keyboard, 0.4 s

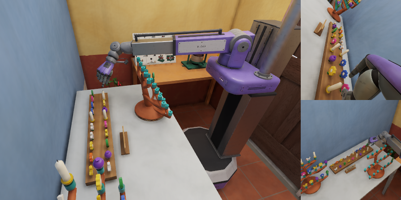R -262 521 853, -26 96 -9, -26 -16 -95, 14, tips 15 24 122, 15 71 123, 6 36 86, -9 31 78, -18 32 70. Base. Camera 1468, 2 60 80, 100 -4 0

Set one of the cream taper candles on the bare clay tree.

> a11 f20 s10 k2 q2 l10
